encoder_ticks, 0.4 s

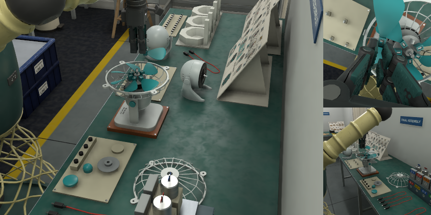R joints 125 14 73 105 122 75 80, 597 145 246, 0 1 -100, 2 -100 -1, 10. Torso joints 532. Base. Camera 858 -1042 844, -13 81 -57, 99 15 -1
3471,2211,2876,3245,3431,2903,2961,10,532,0,0,2048

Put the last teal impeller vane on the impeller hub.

3465,2287,2864,3294,3409,2917,2900,5,531,0,0,2048
